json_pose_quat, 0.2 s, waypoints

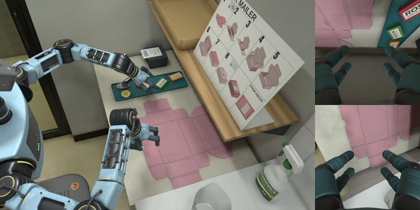R 519 -131 1012, 41 5 -91, 90 -19 40, 50, tips 19 -31 131, 19 34 132, -19 34 132, -19 -34 132. L 644 210 954, 66 0 -75, 0 100 0, 62, tips 19 38 131, 19 -41 131, -19 -41 131, -19 40 132. Base. Camera 340 -638 1906, 24 58 -78, 95 -31 6
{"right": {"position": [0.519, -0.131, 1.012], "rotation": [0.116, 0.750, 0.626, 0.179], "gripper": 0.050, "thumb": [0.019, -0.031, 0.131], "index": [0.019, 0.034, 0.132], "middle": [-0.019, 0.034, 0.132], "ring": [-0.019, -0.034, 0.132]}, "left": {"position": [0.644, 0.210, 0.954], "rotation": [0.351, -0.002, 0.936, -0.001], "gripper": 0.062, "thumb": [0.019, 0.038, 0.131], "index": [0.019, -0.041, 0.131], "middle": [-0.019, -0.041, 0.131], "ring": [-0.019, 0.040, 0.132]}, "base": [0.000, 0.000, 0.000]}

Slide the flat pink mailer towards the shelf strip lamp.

{"right": {"position": [0.572, -0.162, 0.991], "rotation": [0.090, 0.844, 0.458, 0.263], "gripper": 0.029, "thumb": [0.019, -0.019, 0.131], "index": [0.019, 0.022, 0.131], "middle": [-0.019, 0.022, 0.131], "ring": [-0.019, -0.022, 0.131]}, "left": {"position": [0.704, 0.192, 0.940], "rotation": [0.385, 0.000, 0.923, -0.002], "gripper": 0.043, "thumb": [0.019, 0.027, 0.131], "index": [0.019, -0.029, 0.131], "middle": [-0.019, -0.029, 0.131], "ring": [-0.019, 0.029, 0.132]}}
